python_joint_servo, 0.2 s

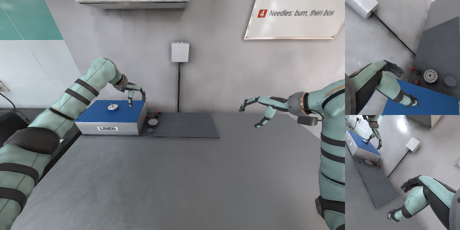R joints 46 44 17 117 107 -120 51, 514 -269 188, 20 26 -94, 86 41 30, 62, tips 13 2 105, 18 77 105, 3 77 105. L joints 81 45 -32 68 100 -96 24, 670 188 151, 0 0 -100, -81 59 0, 67, tips 12 1 105, 18 -78 106, 3 -79 105. Torso joints 203. Base. Head 1 27. Camera 179 2 447, 79 2 -61, 2 -100 0
right.servo_j([0.803, 0.769, 0.291, 2.036, 1.864, -2.099, 0.897])
right.gripper.move(0.062)
right.move_thumb(0.013, 0.002, 0.105)
right.move_index(0.018, 0.077, 0.105)
right.move_middle(0.003, 0.077, 0.105)
left.servo_j([1.418, 0.791, -0.561, 1.184, 1.748, -1.675, 0.413])
left.gripper.move(0.067)
left.move_thumb(0.012, 0.001, 0.105)
left.move_index(0.018, -0.078, 0.106)
left.move_middle(0.003, -0.079, 0.105)
torso.move(0.203)
base.move(0.000, 0.000, 0.000)
head.move(0.025, 0.473)

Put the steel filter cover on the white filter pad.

right.move_middle(0.004, 0.077, 0.105)
left.servo_j([1.437, 0.727, -0.590, 1.188, 1.717, -1.657, 0.436])
left.move_index(0.018, -0.079, 0.106)
head.move(0.027, 0.474)
